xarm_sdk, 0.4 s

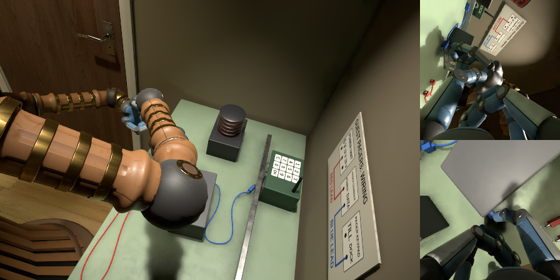R 617 -110 46, 27 -22 -94, -73 59 -35, 0, tips 0 34 115, 22 0 179, 0 -7 139, -22 0 179. L 592 23 138, 27 -94 19, 90 32 28, 0, tips 0 -35 115, 22 0 179, 0 7 139, -22 0 179. Base. Camera 318 -643 832, 42 55 -72, 86 -49 13
right.set_servo_cartesian([617.4, -110.3, 45.9, -159.5, -0.1, -129.2])
right.set_gripper_position(0)
right.move_thumb(0.0, 34.4, 114.6)
right.move_index(22.3, 0.0, 178.8)
right.move_middle(0.0, -7.0, 139.2)
right.move_ring(-21.6, -0.3, 178.9)
left.set_servo_cartesian([591.5, 23.4, 138.4, 56.2, 70.0, -16.0])
left.set_gripper_position(0)
left.move_thumb(0.0, -34.5, 114.6)
left.move_index(22.5, 0.0, 179.2)
left.move_middle(0.0, 7.3, 138.9)
left.move_ring(-22.4, 0.0, 179.2)
base.move(0.0, 0.0, 0.0)

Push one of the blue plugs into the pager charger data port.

right.set_servo_cartesian([616.2, -114.3, 19.7, -159.3, -0.2, -129.0])
right.move_thumb(0.0, 34.5, 121.2)
right.move_index(22.4, 0.0, 178.8)
right.move_middle(0.0, -13.1, 130.0)
right.move_ring(-22.0, -0.3, 179.0)
left.set_servo_cartesian([591.5, 23.3, 138.4, 56.2, 70.0, -16.0])
left.move_thumb(0.0, -34.5, 121.1)
left.move_index(22.3, 0.0, 179.2)
left.move_middle(0.0, 13.1, 130.0)
left.move_ring(-22.3, 0.0, 179.2)
base.move(-0.1, -0.1, 0.0)
